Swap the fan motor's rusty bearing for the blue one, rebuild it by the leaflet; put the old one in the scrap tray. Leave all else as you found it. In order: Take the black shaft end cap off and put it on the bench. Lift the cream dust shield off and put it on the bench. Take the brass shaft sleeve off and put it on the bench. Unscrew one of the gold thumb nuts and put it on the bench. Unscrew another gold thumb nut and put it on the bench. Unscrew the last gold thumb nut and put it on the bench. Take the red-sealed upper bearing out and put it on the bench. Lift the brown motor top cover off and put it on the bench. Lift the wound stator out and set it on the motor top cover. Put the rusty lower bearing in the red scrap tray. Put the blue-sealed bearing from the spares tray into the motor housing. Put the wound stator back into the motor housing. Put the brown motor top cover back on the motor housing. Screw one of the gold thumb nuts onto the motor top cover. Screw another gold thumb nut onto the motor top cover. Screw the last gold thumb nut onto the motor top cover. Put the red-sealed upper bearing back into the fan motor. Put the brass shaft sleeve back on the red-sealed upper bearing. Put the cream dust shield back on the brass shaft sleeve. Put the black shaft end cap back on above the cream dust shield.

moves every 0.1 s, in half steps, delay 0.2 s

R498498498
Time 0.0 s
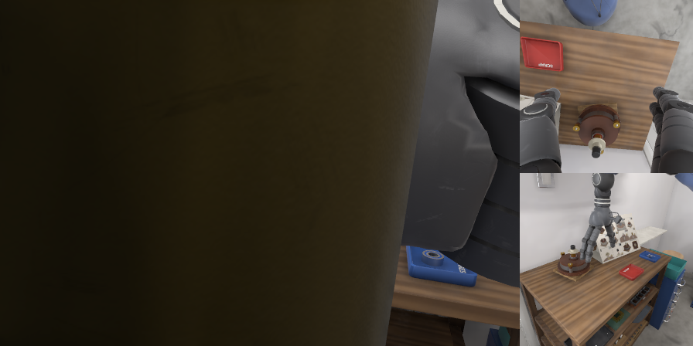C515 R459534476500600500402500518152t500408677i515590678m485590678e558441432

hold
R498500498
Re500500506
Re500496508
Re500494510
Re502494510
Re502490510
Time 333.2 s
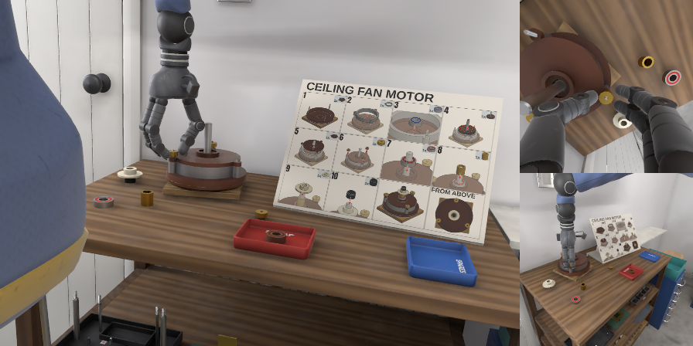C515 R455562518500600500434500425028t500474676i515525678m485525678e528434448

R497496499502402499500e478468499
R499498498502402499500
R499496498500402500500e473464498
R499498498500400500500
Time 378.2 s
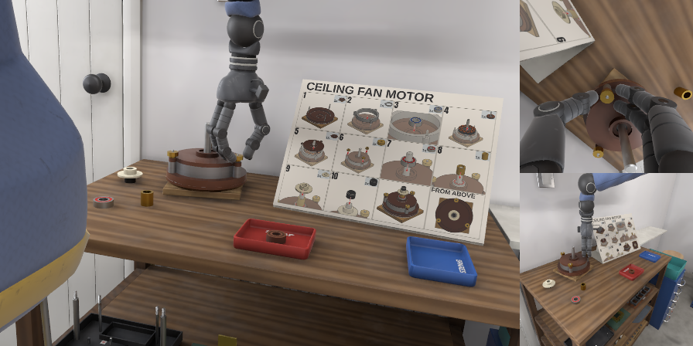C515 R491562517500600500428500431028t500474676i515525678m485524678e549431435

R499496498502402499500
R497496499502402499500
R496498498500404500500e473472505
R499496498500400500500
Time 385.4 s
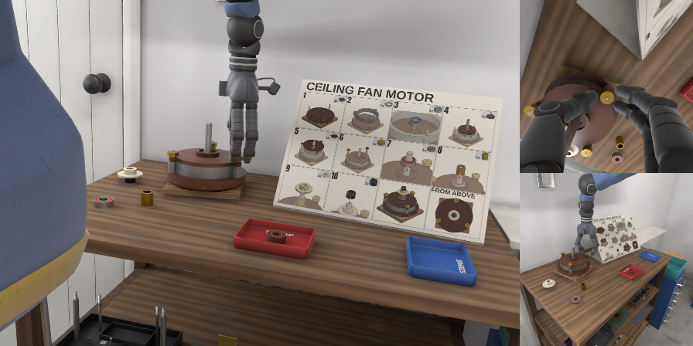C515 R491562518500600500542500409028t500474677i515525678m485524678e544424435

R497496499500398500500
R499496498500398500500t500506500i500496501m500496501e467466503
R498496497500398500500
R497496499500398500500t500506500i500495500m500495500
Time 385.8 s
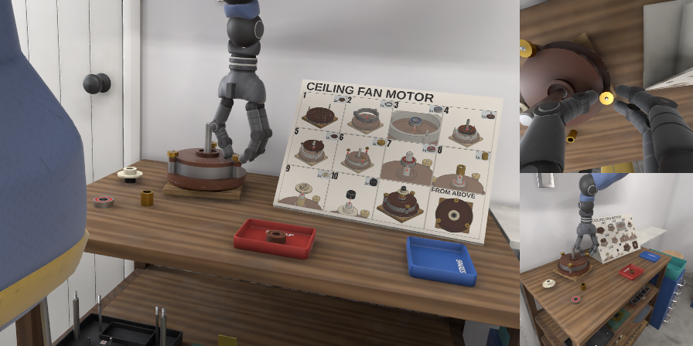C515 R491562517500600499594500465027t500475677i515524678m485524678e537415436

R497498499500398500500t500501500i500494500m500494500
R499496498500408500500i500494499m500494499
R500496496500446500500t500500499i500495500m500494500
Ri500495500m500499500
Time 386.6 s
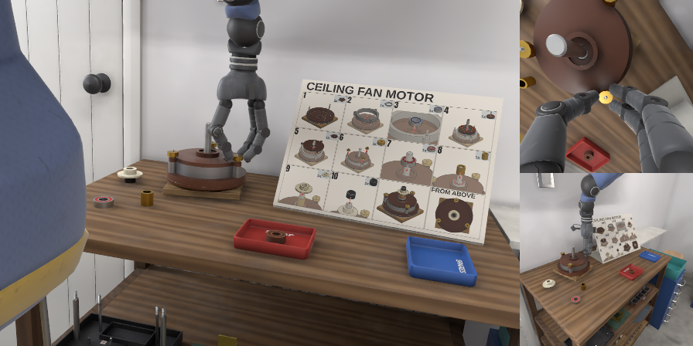C515 R491562517500600500589500546016t500476677i515514678m485516678e529407436

R497498499499548498500t500507497i500497498m500495498
R497498499502586499500t500508497i500496498m500494498
R500498500502602499500t500509497i500495498m500493497
R499498498500602500500t500511497i500495498m500492497
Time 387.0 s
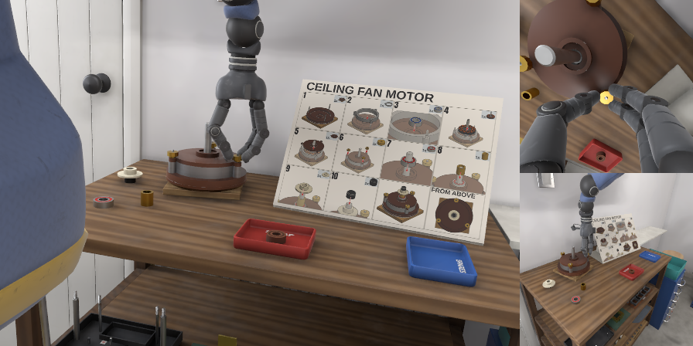C515 R491562517500600499597500523013t500478676i515513677m485514678e530409436

R497498499500602500500t500512496i500494498m500491497
R497496499500602500500t500512496i500494498
R497496499500602500500m500490496
R497498499500600500500
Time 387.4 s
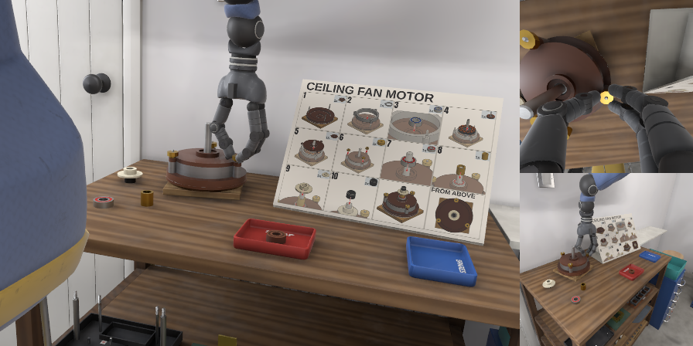C515 R491562517500600500585500447012t500479676i515512677m485514678e539418435

R497498499500598500500e518538503
R497496499499598498500
R497498499499598498500
R497498499500596500500
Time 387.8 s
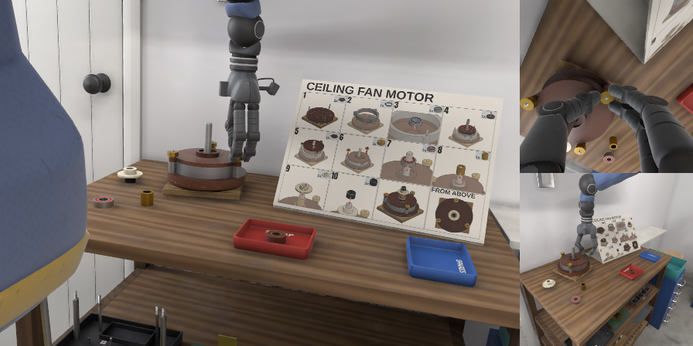C515 R491562517500600500515500401011t500480676i515513677m485514678e547428435

R497498499500596500500e515536502
R497496499502598499500
R497498499502598499500
R497498499500598500500e511536503
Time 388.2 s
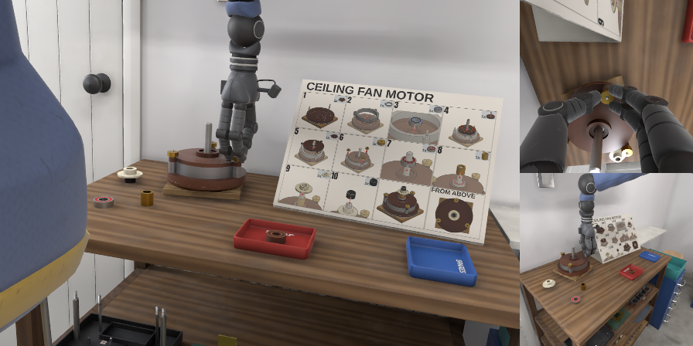C515 R492562517500600500452500412011t500480676i515513677m485515678e550434435

R498498501500598500500
R497498502500598500500
R497496502500598500500e507532503
R498498501500598500500i500492497m500488495
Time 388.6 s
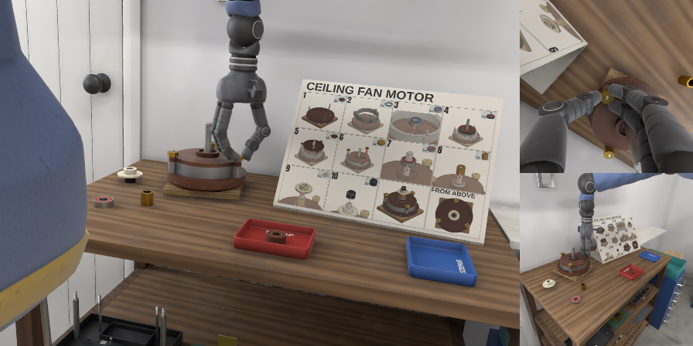C515 R492562517500600501405500469011t500480676i515513678m485515678e553441435

R497498502500598500500
R497498502500598500500e507528500
R498498501500596500500
R498498501502596499500
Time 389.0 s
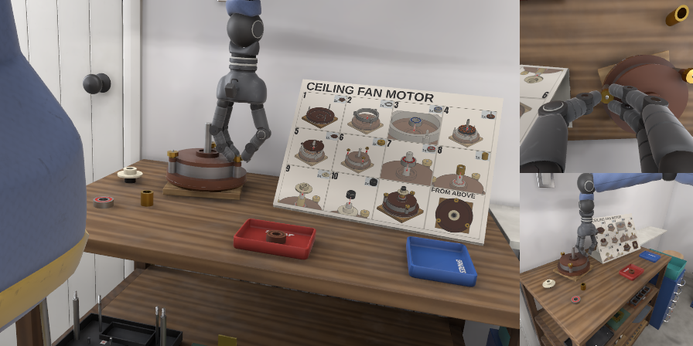C515 R491562517500600500409500542011t500480676i515513678m485514678e556448435

R498498501502594499500e504528502
R498498501500594500500m500491496
R498498501500594500500t500510496
R498498501502592499500t500505499i500497499m500496499e503522501
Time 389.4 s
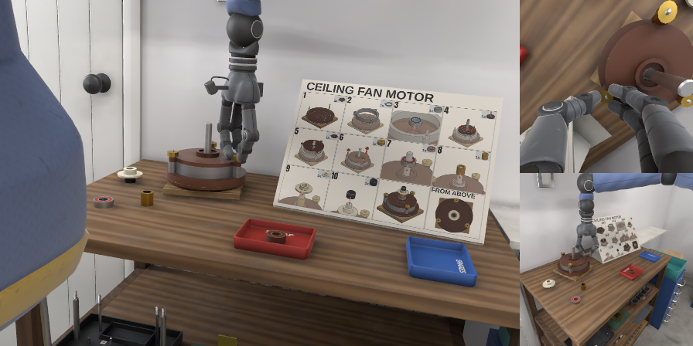C515 R491562517500600500470500595011t500479676i515512677m485513677e557454435

R498498501502594499500t500501500i500501500m500501500
R498498501500570500500t500499500i500502500m500502500e500502500
R497498499500500500500t500498499i500504500m500503500e490470503
R497498499502440499500t500497499i500505500m500504500e491460501
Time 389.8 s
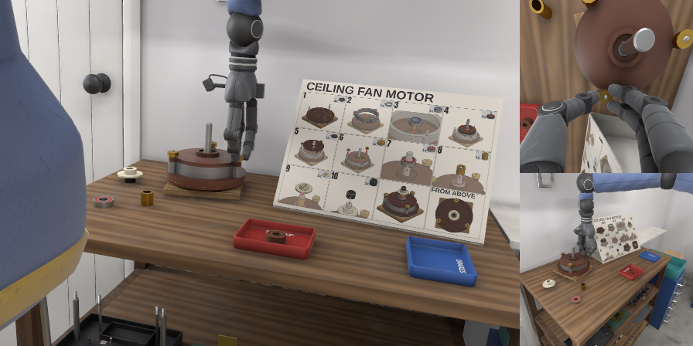C515 R491562517500600500529500596013t500478677i515513677m485513678e558458435

R496498498502412499500t500495499i500510500m500509500
R499496498500404500500t500495500m500509500
R499496498500402500500t500497501i500506501e490478503
R497496499500402500500t500502501
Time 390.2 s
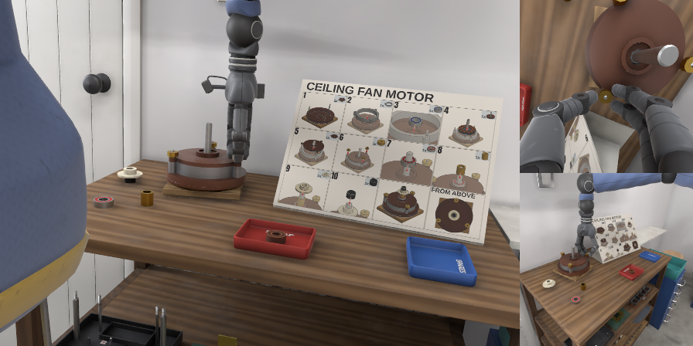C515 R491562517501600500485500599024t500473676i515520677m485520677e556451435

R496496498500402500500t500503500e489472502
R496498498500404500500
R497496499500402500500
R497498499500402500500e486476504
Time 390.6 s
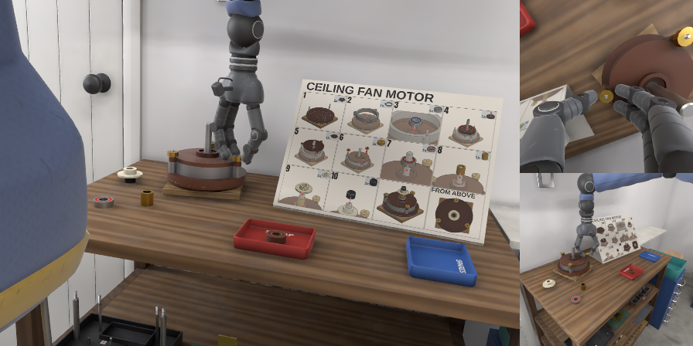C515 R491562517500600500416500555028t500474677i515524678m485524678e554443435

R497496499500404500500
R498496497500406500500
R498496497500410500500
R499498498502414499500
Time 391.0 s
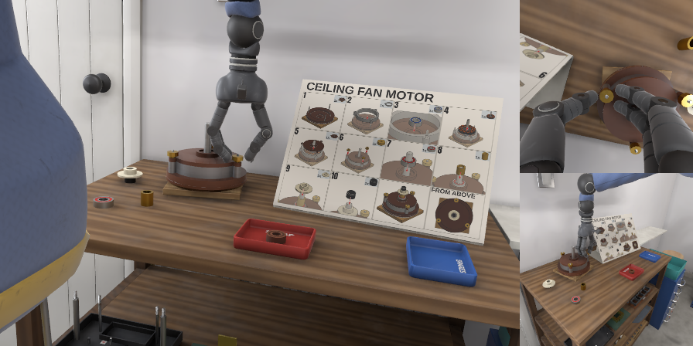C515 R491562517500600500401500484028t500474676i515524678m485525678e552437435

R497496499502412499500
R497496499500408500500
R497498499500404500500
R497498499500402500500
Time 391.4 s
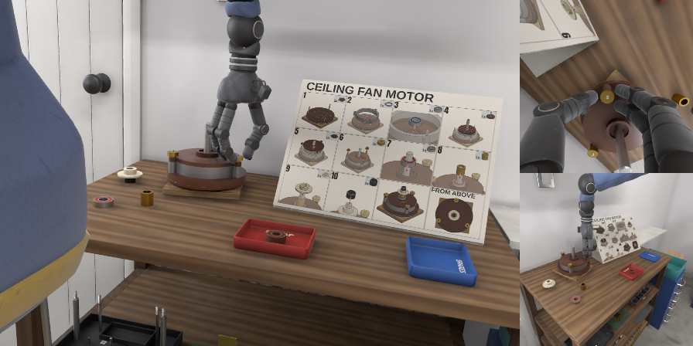C515 R491562517500600500427500431028t500474676i515524678m485525678e550433435

R499496498500402500500e477468504
R498496497502402499500
R496494498502402499500
R496498498500402500500e473472505
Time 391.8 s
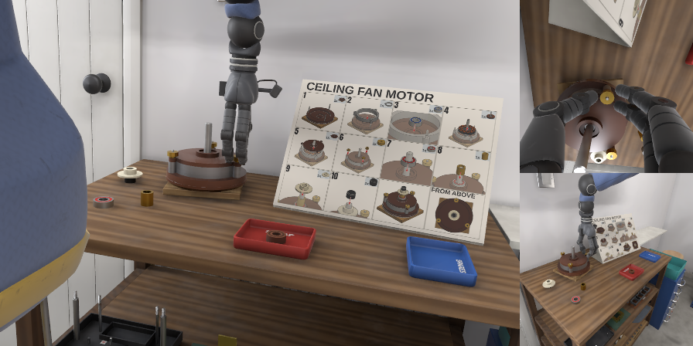C515 R491562518500600500503500400028t500474676i515524678m485525678e545424435

R498496501500400500500
R497498499500398500500
R497496499500398500500e467468503
R499496498500398500500t500505500i500495500m500496500
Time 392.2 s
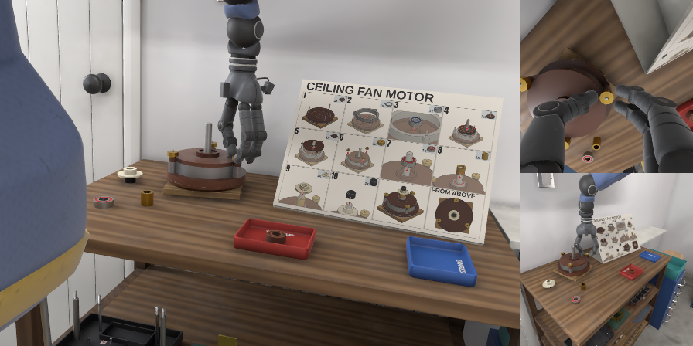C515 R491562518500600500565500424028t500474676i515524678m485525678e540419436

R499494498500398500500
R496496498500400500500i500495499
R497496499500402500500t500499500i500494500m500496501e459472506
R499498498500408500500i500495500m500496501
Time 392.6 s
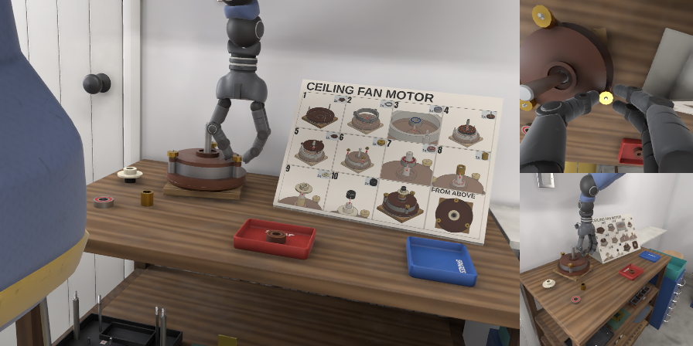C515 R491562517500600500600500502021t500477677i515520678m485521678e530409436

R499496498500440500500i500496500m500496500
R499498498500478500500i500495500m500494500
Ri500495500m500494500
Ri500495500m500495500
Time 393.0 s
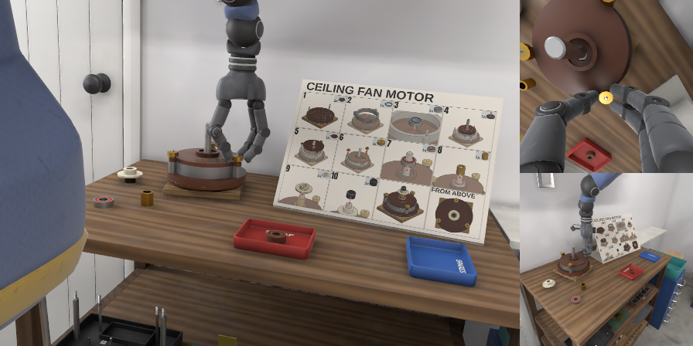C515 R491562517501600499589500545018t500476677i515515678m485517678e525404436

Ri500495500m500494500
R496496498500534500500t500502499i500499499m500498499e527526502
R496496498500574500500t500507498i500496498m500495498
R498500497500594500500t500511496i500493496m500490495
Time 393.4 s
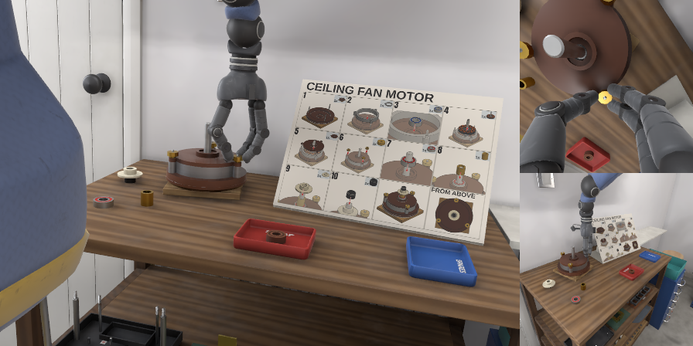C515 R491562517500600500591500542014t500475677i515511679m485513679e525404436

R496498498502600499500t500513496i500491496m500488495
R496498498502604499500
R497498499500602500500m500488495
R497498499500602500500
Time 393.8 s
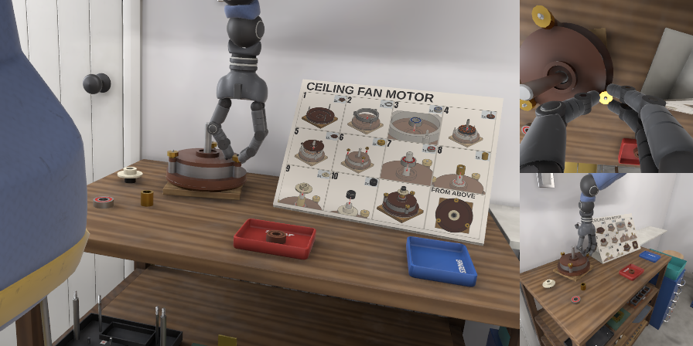C515 R491562517500600500593500463011t500478676i515510677m485513679e537414435

R496498500500604500500
R496498500500602500500e523540503
R496498500500600500500
R497498502500600500500
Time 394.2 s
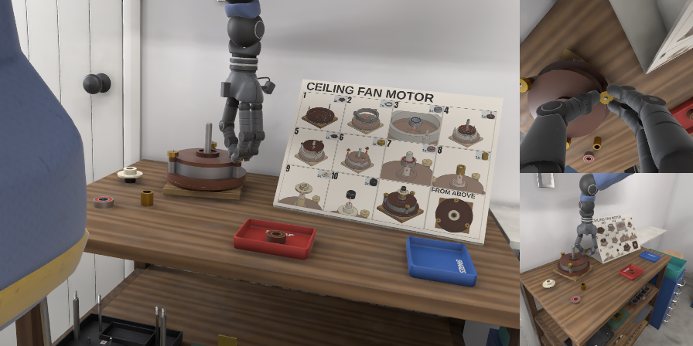C515 R491562517500600500548500412011t500479676i515510677m485513679e543422435

R497498502500598500500
R497498502500596500500e514536503
R497498502500596500500
R497498502500600500500
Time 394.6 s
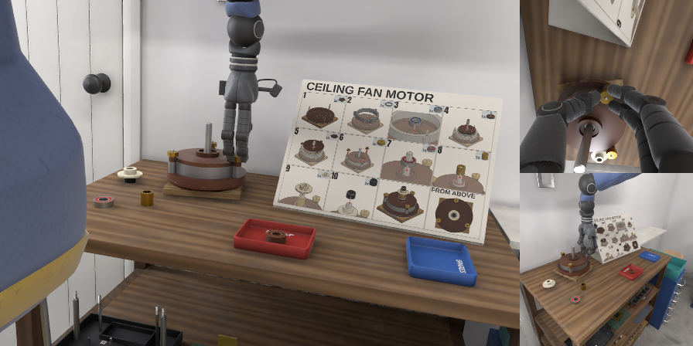C515 R491562517500600500475500403011t500479676i515510677m485514679e548430435

R497498502500600500500e514538503
R498498504500598500500t500509497m500486494
R498498504502598499500
R498498501502598499500e510532501
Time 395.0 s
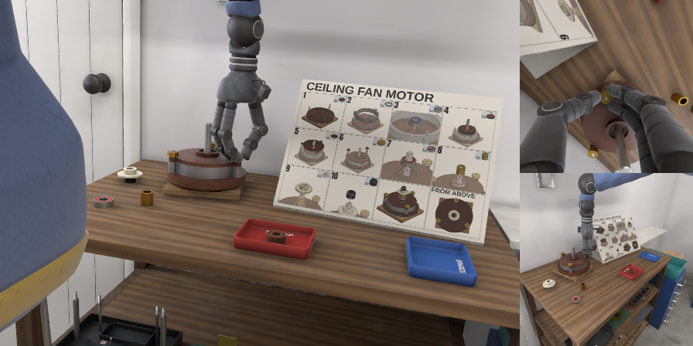C515 R491562517500600500411500455010t500479676i515511678m485514679e552438435

R499500503500598500500
R499500503500598500500
R499498503500598500500e507534503
R501498502500596500500
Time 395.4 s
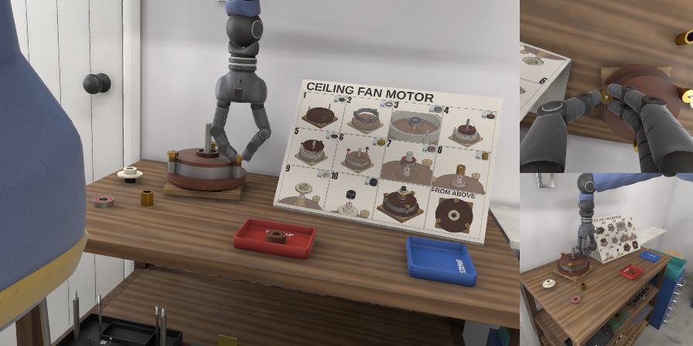C515 R491562517500600500404500528010t500479676i515511678m485513678e555445435

R500498500502596499500e507528500
R500500500502596499500
R500500500500594500500e504528502
R500500500500594500500
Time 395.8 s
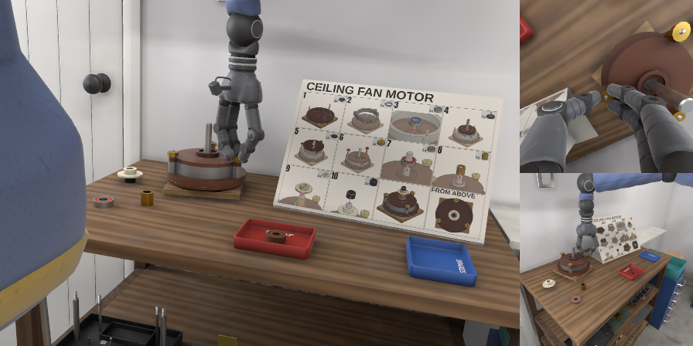C515 R491562517500600500448500585010t500479676i515510677m485512678e556451435

R500500500502594499500
R500500500502594499500e503524501
R499500498500590500500
R499500498500558500500t500511496i500494498m500489496
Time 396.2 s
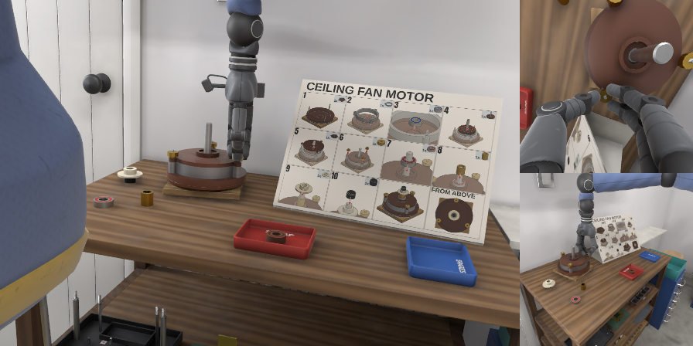C515 R491562517500600500517500599010t500478676i515509677m485511678e558456435

Rt500508497i500497499m500491496
Rt500503499i500499500m500497499
R501504497499500498500
hold
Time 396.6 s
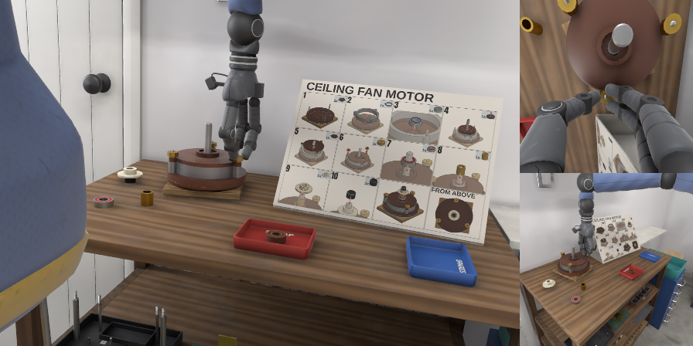C515 R491561517500600500542500591008t500479676i515507677m485511677e558458435

R497498499500500500500
hold
hold
hold
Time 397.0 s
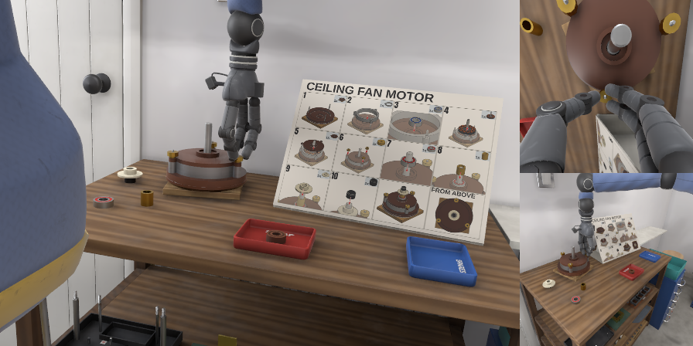C515 R491561518500600500542500591008t500478676i515507677m485511677e558458435

R497496499500500500500
hold
hold
hold
hold
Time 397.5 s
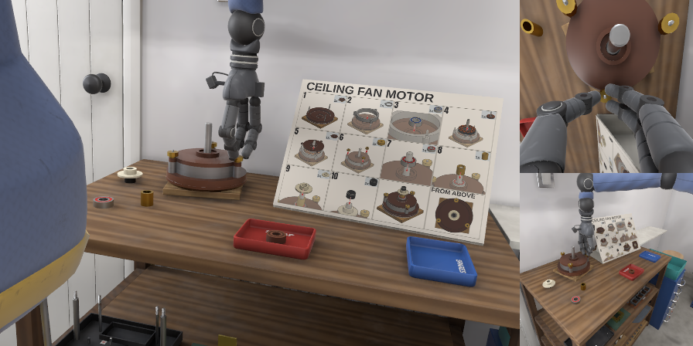C515 R491561518499600500543500590007t500479676i515507677m485510677e558458435

R498502497502498499500t500502499i500501500m500499499e498498501
R500506496501498497500t500499500i500508501m500505500e495492503
Rt500496501i500515502m500512501e491488505
R499506498500492500500t500495501i500517502m500514501e496482500
R499504498500460500500t500495501i500515501m500512501
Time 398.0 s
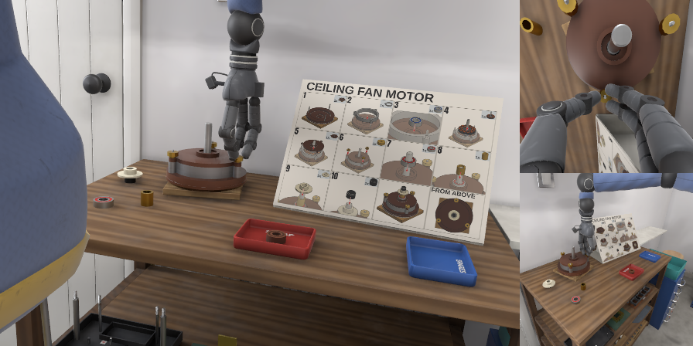C515 R491561517500600500542500591009t500479675i515509676m485512677e557455435

R499496498500424500500t500497500i500507500m500505500
R498496497500408500500t500498500i500502500e494480501
R496496498500406500500t500500501
R497496499500404500500t500501500
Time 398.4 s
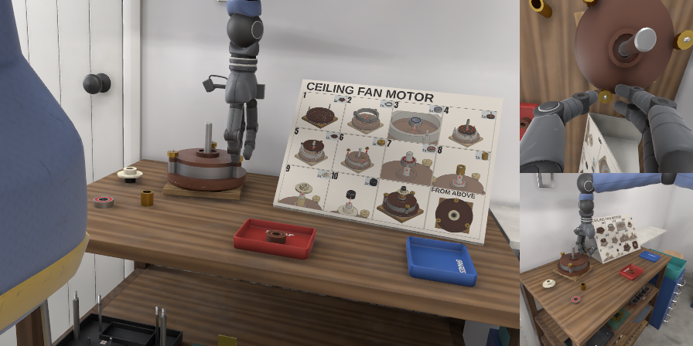C515 R491562517500600500504500600029t500473677i515525678m485525678e556450435

R499498498500404500500e489478504
R497498499500406500500
R497496499502406499500e488474503
R496498498500404500500
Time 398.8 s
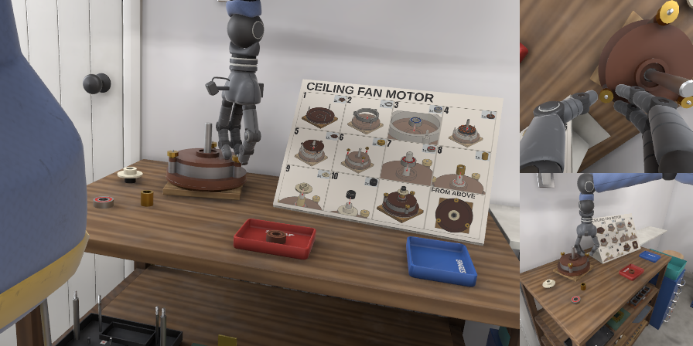C515 R491562517500600500443500582028t500474677i515525678m485525678e555446435

R496494498500402500500t500505500i500495500m500496500
R499496498500402500500e487470501
R499498498500402500500t500505500i500495500m500496500
R497496499502402499500t500505500i500495500m500496500
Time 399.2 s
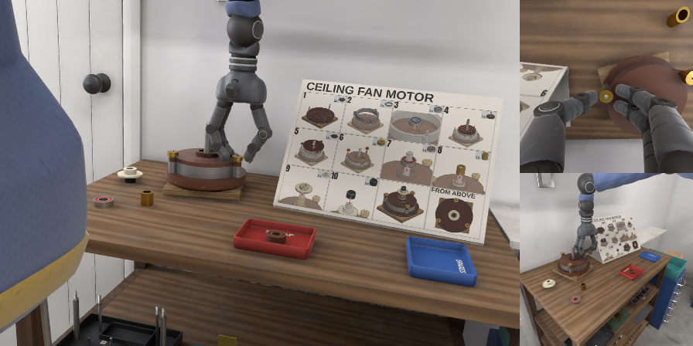C515 R491562517500600500402500522027t500475677i515524678m485524678e553440435

R497496499502406499500t500501500i500495500m500496500e483474503
R497496499500440500500t500500499i500495500m500496500
R496498498500478500500i500500499m500496501
Ri500501500m500496501
